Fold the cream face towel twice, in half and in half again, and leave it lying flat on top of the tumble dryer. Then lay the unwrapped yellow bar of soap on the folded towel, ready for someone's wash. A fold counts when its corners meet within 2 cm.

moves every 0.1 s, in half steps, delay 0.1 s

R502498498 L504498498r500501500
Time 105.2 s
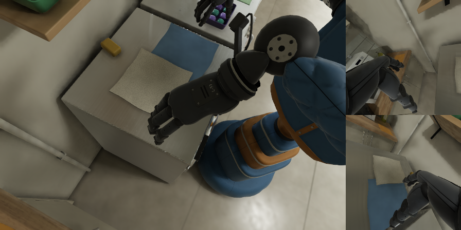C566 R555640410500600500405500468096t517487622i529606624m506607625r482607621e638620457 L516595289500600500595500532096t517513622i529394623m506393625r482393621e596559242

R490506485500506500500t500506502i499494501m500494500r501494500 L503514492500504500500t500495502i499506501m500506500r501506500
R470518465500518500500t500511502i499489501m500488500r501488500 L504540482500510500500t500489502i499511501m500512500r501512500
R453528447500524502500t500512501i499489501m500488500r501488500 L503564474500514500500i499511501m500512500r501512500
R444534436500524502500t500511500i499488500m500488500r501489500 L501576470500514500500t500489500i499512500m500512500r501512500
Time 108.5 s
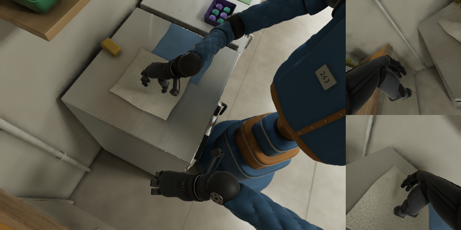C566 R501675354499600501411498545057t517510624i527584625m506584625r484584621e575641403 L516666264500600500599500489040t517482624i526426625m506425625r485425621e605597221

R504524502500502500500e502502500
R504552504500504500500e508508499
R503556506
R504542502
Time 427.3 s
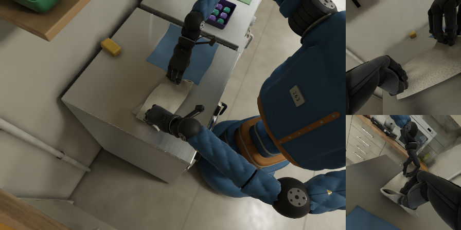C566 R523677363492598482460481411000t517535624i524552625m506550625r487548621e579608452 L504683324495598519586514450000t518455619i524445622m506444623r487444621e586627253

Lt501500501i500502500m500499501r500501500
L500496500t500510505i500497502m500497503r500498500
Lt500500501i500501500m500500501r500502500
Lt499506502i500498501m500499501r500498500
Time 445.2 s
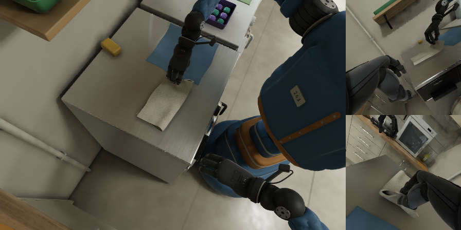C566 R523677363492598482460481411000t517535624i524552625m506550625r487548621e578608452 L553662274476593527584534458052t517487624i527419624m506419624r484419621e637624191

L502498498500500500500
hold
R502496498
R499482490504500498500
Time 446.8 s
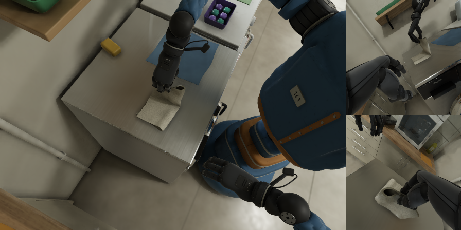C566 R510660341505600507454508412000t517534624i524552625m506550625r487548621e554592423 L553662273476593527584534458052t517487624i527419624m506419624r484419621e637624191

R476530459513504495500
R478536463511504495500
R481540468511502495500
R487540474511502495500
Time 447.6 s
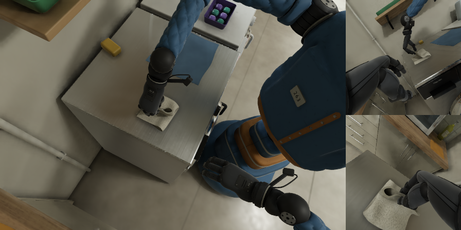C566 R503674329512597522451525416000t517534624i524551625m506550625r487548621e545596402 L553662273476593527584534458052t517487624i527419624m506419624r484419621e637624191

hold
hold
hold
R499504494502500498500e494502477
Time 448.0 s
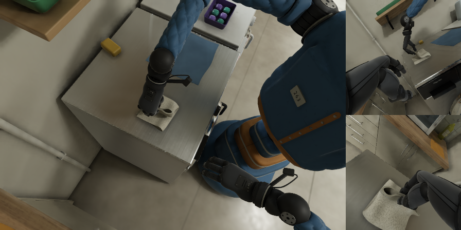C566 R503674329513597522451525416000t517534624i524551625m506550625r487548621e545596402 L553662273476593527584534458052t517487624i527419624m506419624r484419621e637624191

R494512485504500496500
R490516481506500497500
R492518483506500499500
R496516485504500498500
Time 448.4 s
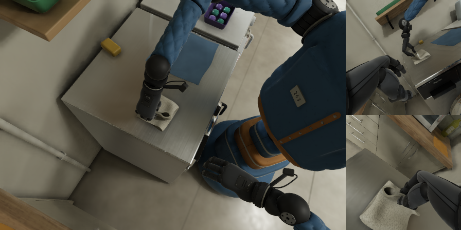C566 R500677325515595526452530417000t517534624i524551625m506550625r487548621e544598395 L553662273476593527584534458052t517487624i527419624m506419624r484419621e637624191

R497516490504500498500
R499508494
hold
R502498500500500500500
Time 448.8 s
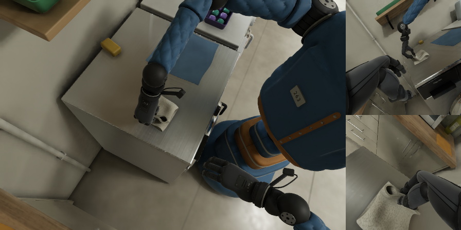C566 R500680324516595528452532418000t517534624i524551625m506550625r487548621e543600392 L553662273476593527584534458052t517487624i527419624m506419624r484419621e637624191

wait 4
R502496502
R502496504
hold
R502498502
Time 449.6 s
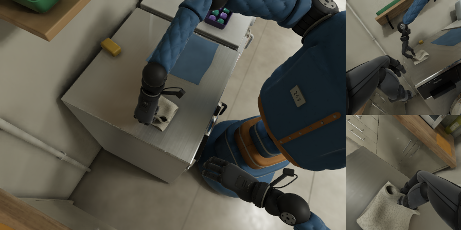C566 R500680324516595528452532418000t517534624i524551625m506550625r487548621e543600392 L553662273476593527584534458052t517487624i527419624m506419624r484419621e637624191

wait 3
R500496496498500502500t505537483i498478490m500491495
R497494492496500504500t503528489i499485493m500495496r500502500
R497492492494500503500t501510496i500501498m500505499r499510500
R497494494494500503500t500506499i500503500m500504500r499507500
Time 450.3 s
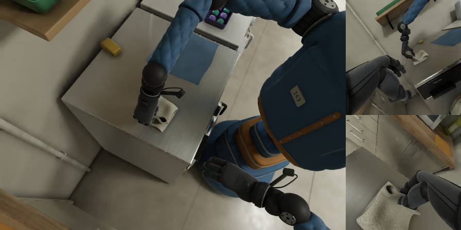C566 R499680323515595526452530418000t517534625i524551625m506550625r487548621e543601392 L553662273476593527584534458052t517487624i527419624m506419624r484419621e637624191

R497496494494500503500t500499499i501507499m500508500r499507500
R499496494494500503500t500500499i500503499m500504500
R499494494494500503500t500494499i501508498m500509499r499508500
R499496494493500505500t500497500i500504499m500503500r500504500
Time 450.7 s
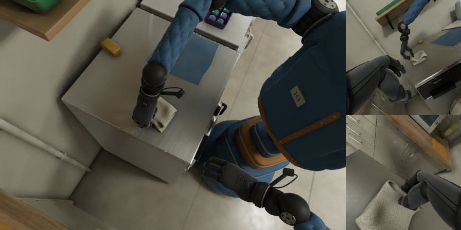C566 R498679321512597521451524416008t517535623i525560625m506559625r487557621e543601393 L553662273476593527584534458052t517487624i527419624m506419624r484419621e637624191

R497496494493500505500t500492500i501507500m500506500r499508500
R496496496494500503500t500496500i500503500m500503500r500505500
R496496496494500503500t500492500i501507501m500508500r499509500
R499496494494500503500t500497500i500502500m500503500r500503500
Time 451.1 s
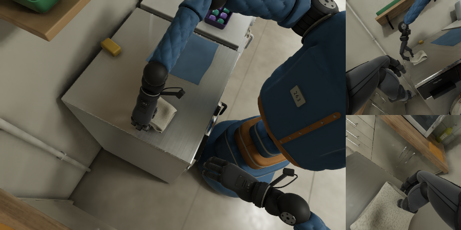C566 R497679319509598517451519415021t517528623i525566624m506565624r486566621e543602394 L553662273476593527584534458052t517487624i527419624m506419624r484419621e637624191

R499496494494500503500t500493500i501506500m500507500r499507500
R499496494494500503500t500497500i500502500m500502500r500502500
R501484494t500493500i501507500m500507500r499507500
R502468498498500502500t500497500i500502500m500502500r500502500e500484498
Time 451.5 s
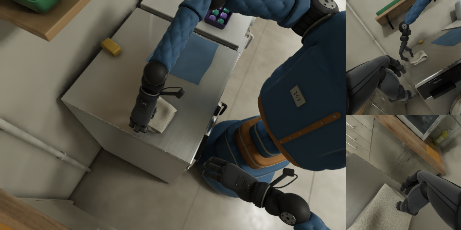C566 R496678317507599512451514414033t517522623i526572624m506572624r485572621e543602394 L553662273476593527584534458052t517487624i527419624m506419624r484419621e637624191

R504454504494502503500t500493500i501507500m500507500r499507500e503476512
R507448511489502507500t500489500i501510500m500511500r499511500e507476531
R511442525487502509500t500484500i501515500m500515500r499514500e513476552
R514440536485502508500t500486500i501513500m500513500r499513500e518478562
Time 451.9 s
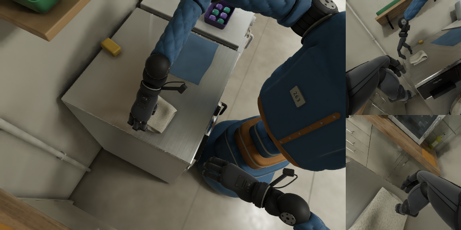C566 R496670318504600508449509414047t517515623i526579624m506579625r485579621e544597399 L553662273476593527584534458052t517487624i527419624m506419624r484419621e637624191

R517444544485502508500m500508500e521482567
R519448546487502509500
R517458544487502507500
R513464534487502507500
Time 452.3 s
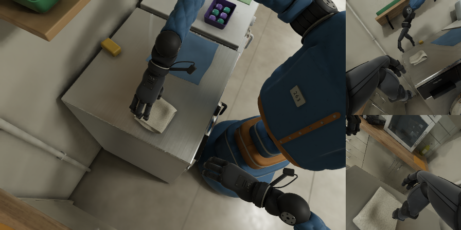C566 R499657327496600496448495415074t516501623i528592625m506592625r483592621e551592417 L553662273476593527584534458052t517487624i527419624m506419624r484419621e637624191

R510480519
hold
R502498500500500500500
hold
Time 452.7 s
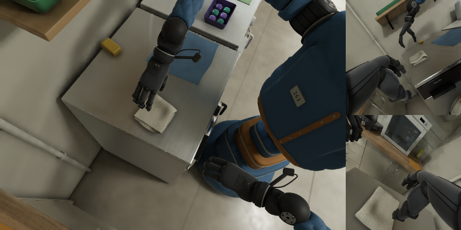C566 R500654331494599491447489416074t516501623i528592625m506592625r483592621e553592421 L553662273476593527584534458052t517487624i527419624m506419624r484419621e637624191

L500498498
R504498500 L484506482499500506500
L462516462501500510500
L445524446501500512500
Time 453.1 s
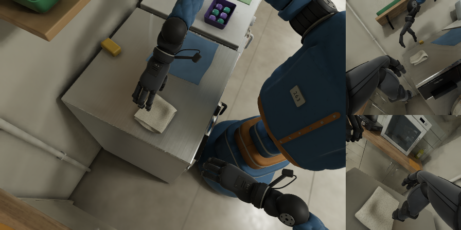C566 R500654331494599491447489416074t516501623i528592625m506592625r483592621e553592422 L551662272474593527584535458052t517487624i527419624m506419624r484419621e637624191

L436528437499500512500e488490503
L432532437499500512500e475484505
L433534445499500512500
L448532462499500510500
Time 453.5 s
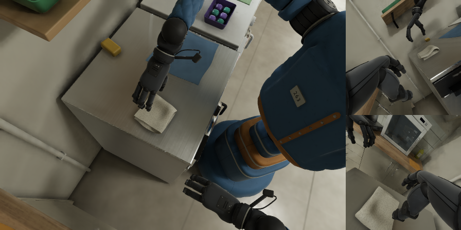C566 R500654331494599491447489416074t516501623i528592625m506592625r483592621e553593422 L535670257466590527580543458052t517487624i527419624m506419624r484419621e633622192

L464524480499500508500
L473522491499500506500
L471524493499498506500e470504517
L467528492499498506500e484548520
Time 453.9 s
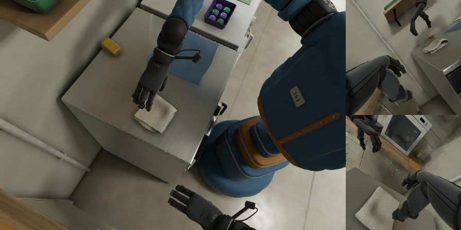C566 R500654331494599491447489416074t516501623i528592625m506592625r483592621e553592422 L526676253461588527577547457052t517487624i527419624m506419624r484419621e627621195

L460544498499500508500
L450562501499502510500
L441570504497502512500
L441570504497500512500
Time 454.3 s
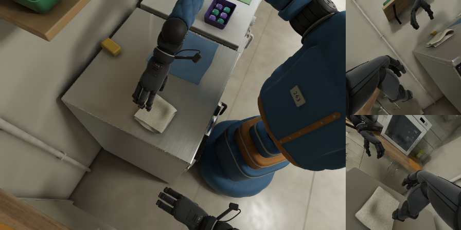C566 R500654331494599491447489416074t516501623i528592625m506592625r483592621e553592422 L516688252457586527574551457052t517488624i527419624m506419624r484419621e624644206

L451560505499500514500
L463546504499500514500
L482526502
hold
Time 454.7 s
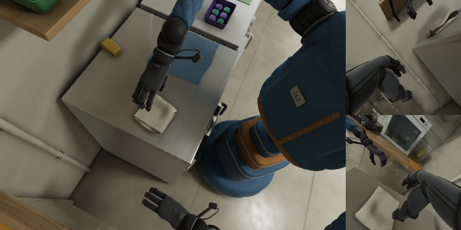C566 R500654331494599491447489416074t516501623i528592625m506592625r483592621e553592422 L505700253450582527570557456052t517488624i527419624m506419624r484419621e619658221

hold
L502496500
hold
R502496500 L502494500
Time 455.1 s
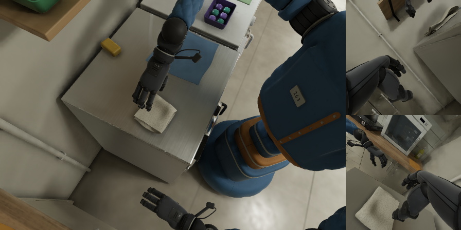C566 R500654331494599491447489416074t516501623i528592625m506592625r483592621e553592422 L505701253449582526569557456052t517488624i527419624m506419624r484419621e619658221

Re496502496 Le497500494
Re496508498 Le497504488
Re496514500 Le496508481
R502494500e498518502 L502494500e496510477
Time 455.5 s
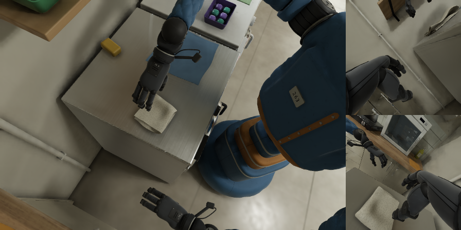C566 R500654331494599491447489416074t516501623i528592625m506592625r483592621e553594422 L505700253449582526569557456052t517488624i527419624m506419624r484419621e619658218

Re496522502 Le495510473
Re496524502 Le493508469
Re496526502 Le491508467
Re494530501 Le491506467
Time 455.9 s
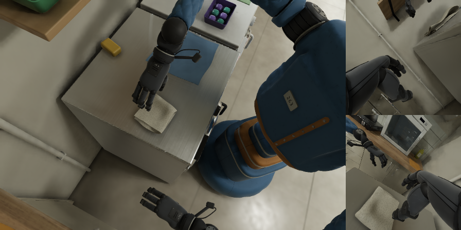C566 R500654331494599491447489416074t516501623i528592625m506592625r483592621e553599423 L505700253449582526569557456052t517488624i527419624m506419624r484419621e618660210

Re494530501 Le489502469
Re494528499 Le489500471
Re494528499 Le487498472
Re492528499 L504496502e486496476
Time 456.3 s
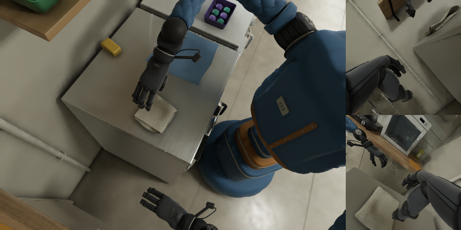C566 R500654331494599491447489416074t516501623i528592625m506592625r483592621e552605424 L505700253449582526569557456052t517488624i527419624m506419624r484419621e616659203

R502498500e492524497 Le488494481
Re494518495 L502496502e489496487
Re494514495 L504498502e491498491
R502500500 L504498502e494500495
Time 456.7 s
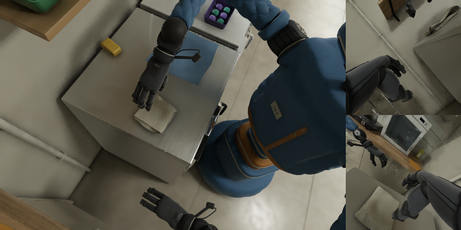C566 R500654331494599491447489416074t516501623i528592625m506592625r483592621e552608425 L505700253449582526569557456052t517488624i527419624m506419624r484419621e615658199

Le496502502
hold
hold
hold
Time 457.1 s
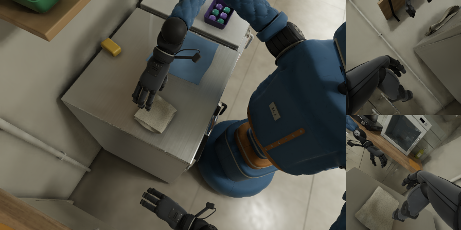C566 R500654331494599491447489416074t516501623i528592625m506592625r483592621e551609425 L505700253449582526569557456052t517488624i527419624m506419624r484419621e614656198

R502498498
R500498504500502500500
R487502525498504500500
R475508550498506502500
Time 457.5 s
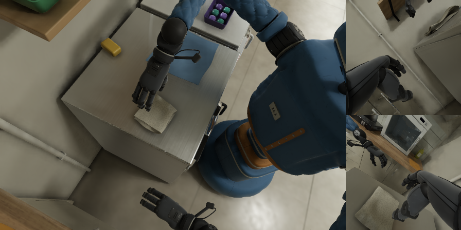C566 R500654332494599491447489416074t516501623i528592625m506592625r483592621e552610426 L505701253449582526569557456052t517488624i527419624m506419624r484419621e614657199

R462512570496508504500
R455514580496508504500
R451514583498506502500e517522528
R451516583498506502500
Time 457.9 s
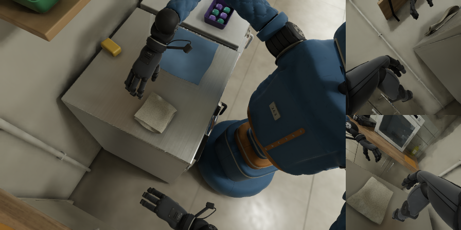C566 R492657344492599489443486419074t516501623i528592625m506592625r483592621e555615432 L505701253449582526569557456052t517488624i527419624m506419624r484419621e614657199

R451514583498508504500
R453516584498508502500
R451514583498508502500
R451514583498508504500
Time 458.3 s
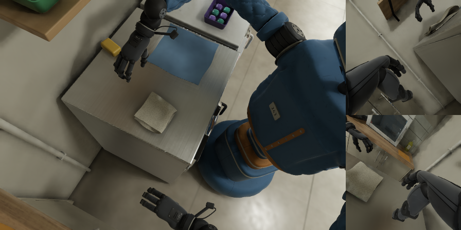C566 R479661365490599487439483423074t516501623i528592625m506592625r483592621e559621438 L505701253449582526569557456052t517488624i527419624m506419624r484419621e614657198

R453514584498508504500e502514504
R453514584496508504500e494510497
R451514583496506504500
R451514581498506502500
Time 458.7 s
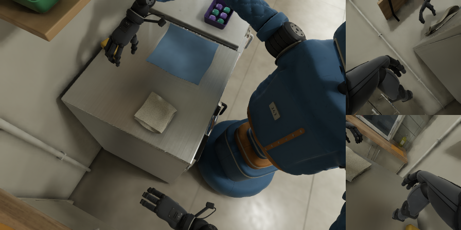C566 R468665384487598485435480427074t516501623i528592625m506592625r483592621e559625439 L505700253449582526569557456052t517488624i527419624m506419624r484419621e614657198

R454514578498508502500
R458512572498508504500
R467508561498508504500
R477504544500508504500
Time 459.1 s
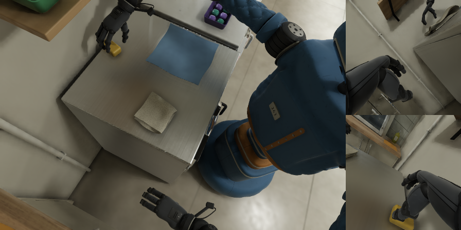C566 R458669400484597483431477431074t516501623i528592625m506592625r483592621e555628436 L505701253449582526569557456052t517488624i527419624m506419624r484419621e614657198

R490502523500504502500
hold
hold
hold
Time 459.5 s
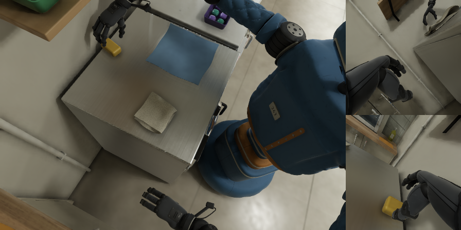C566 R455670405483597483430476433074t516501623i528592625m506592625r483592621e555629435 L505701253449582526569557456052t517488624i527419624m506419624r484419621e614657198

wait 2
R504494496
hold
R502496496
hold
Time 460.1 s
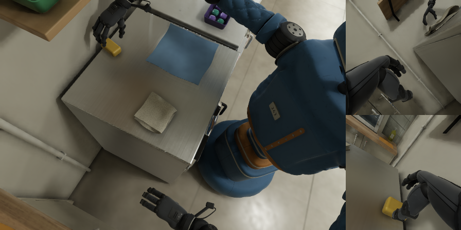C566 R455669405483597483430476433074t516501623i528592625m506592625r483592621e555629435 L505701253449582526569557456052t517488624i527419624m506419624r484419621e614657198

hold
R504498498t500501500i500499500m500499500r500499500
R504516500502502498500
R502536502504502496500
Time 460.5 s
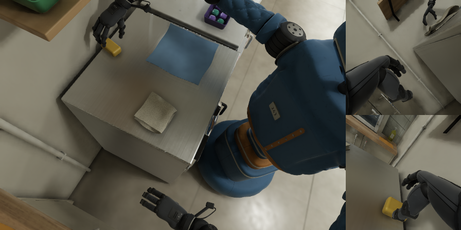C566 R455670404483597483430476433074t516501623i528591624m506592625r483592621e555629435 L505701253449582526569557456052t517488624i527419624m506419624r484419621e614657198

R500548500505500494500e486510480
R500550498504500496500
R502542500
R506534499
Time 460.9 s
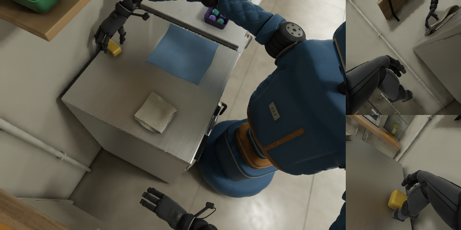C566 R455681405486598486429481433073t516502623i528591624m506591625r483591621e553631433 L505701253449582526569557456052t517488624i527419624m506419624r484419621e614657198

R504516498
hold
R502500498t500501500
hold
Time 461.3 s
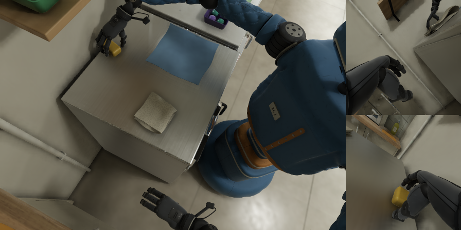C566 R455684405486598487429481433073t517501623i528591624m506591625r483591621e553633432 L505701253449582526569557456052t517488624i527419624m506419624r484419621e614657198

Rt500505500i500496500m500497500r500498500
R504500500500500500500t500510500i499491500m500492500r501493500
Rt500514500i499487500m500488500r501489500
Rt500514500i499487500m500488500r501489500
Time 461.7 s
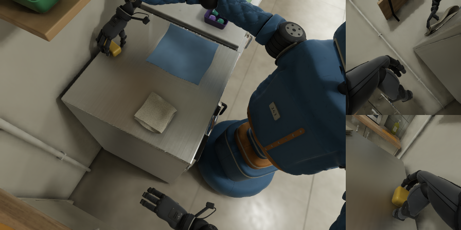C566 R455685405487598487429481433058t516509623i527582625m506584625r484585621e552633432 L505701253449582526569557456052t517488624i527419624m506419624r484419621e614657198

Rt500512500i499488500m500488500
Rt500501501i500499500m500495500r500503500
Rt501504500i500499500m500500499r500499499
Rt501511499i500496499m500499499r500498499
Rt502517498i499492499m500497499r500498499
Rt501515498m500496499r500498500
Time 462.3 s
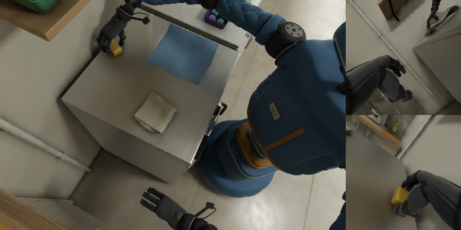C566 R455685405486598487429481433047t517514624i526577625m506579625r484581621e553633432 L505701253449582526569557456052t517488624i527419624m506419624r484419621e614657198

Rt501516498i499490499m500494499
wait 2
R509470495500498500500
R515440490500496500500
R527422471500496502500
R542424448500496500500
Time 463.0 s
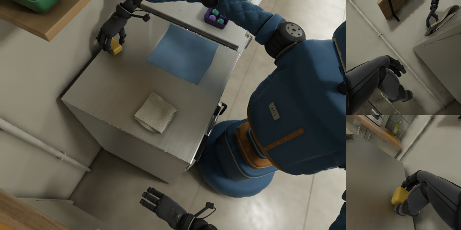C566 R456679404487598487430481431046t516514624i526576625m506578625r484580621e554631434 L505701253449582526569557456052t517488624i527419624m506419624r484419621e614657198

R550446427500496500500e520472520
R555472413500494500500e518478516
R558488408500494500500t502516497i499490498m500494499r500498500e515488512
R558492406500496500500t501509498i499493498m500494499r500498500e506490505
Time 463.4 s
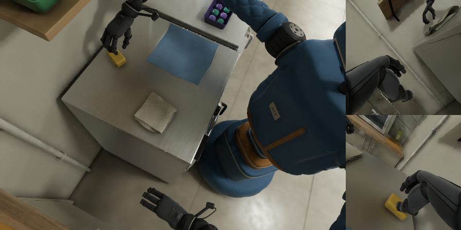C566 R467668387487598486432481429025t517528622i525567624m506573624r485579621e560625440 L505701253449582526569557456052t517488624i527419624m506419624r484419621e614657198

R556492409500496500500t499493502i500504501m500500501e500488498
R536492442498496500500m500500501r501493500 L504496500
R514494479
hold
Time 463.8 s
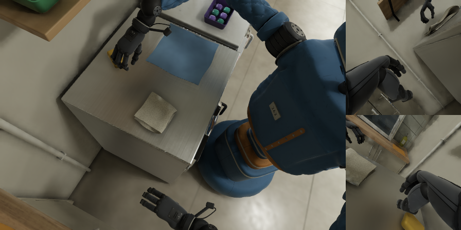C566 R476667372487598486434481427029t517525623i526569624m506571624r485574621e561623440 L505701253449582526569557456052t517488624i527419624m506419624r484419621e614657199

R502498500500500500500t500498500i500502500m500501500r500499500
R497498506502504500500t500493500i501507500m500506500r499506500
R491498513502508498500t500488500i501512500m500512500r499512500 L504496502
R482500522503510494500t500484500i501516500m500516500r499514500
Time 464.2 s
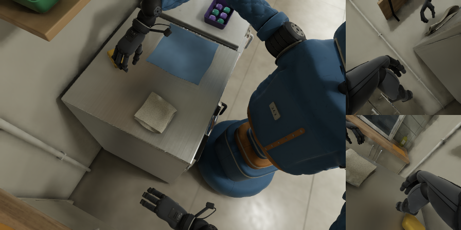C566 R476668373487598486433481428035t517521623i526573625m506573624r485573621e561623440 L505701253449582526569557456052t517488624i527419624m506419624r484419621e614657199

R475504528505512494500t500484500i501515500m500516500r499515500
R473504531504512496500i501510500
R473502531504512496500t500494500
R475502531504512496500r500502500
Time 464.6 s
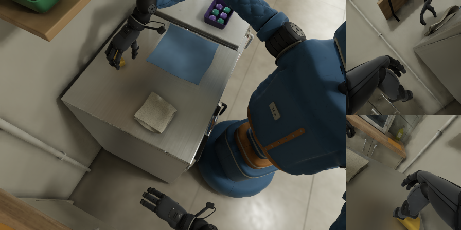C566 R470669378490599490427486433071t517503624i528591625m506591625r484590621e559623438 L505701253449582526569557456052t517488624i527419624m506419624r484419621e614657199

R475504531504512496500r500501500
R473504531504510496500
R473502531504510496500
R477502528505512494500
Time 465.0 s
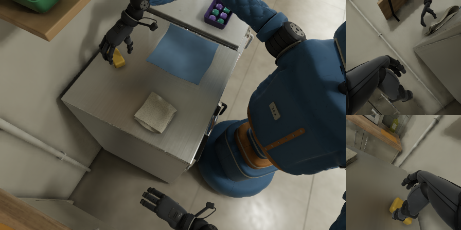C566 R463670387493600494421491440075t516501624i528592625m506592625r483592621e555623435 L505701253449582526569557456052t517488624i527419624m506419624r484419621e614657199

R482502522504512496500e482490478
R491500513504508498500
hold
hold
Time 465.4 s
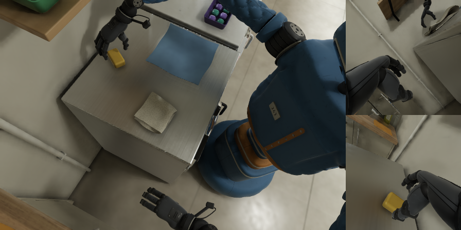C566 R459671391496600497417494445075t516501624i528592625m506592625r483592621e554621432 L505701253449582526569557456052t517488624i527419624m506419624r484419621e614657198

hold
R502514502500502500500
R499532506
R499544506500502500500
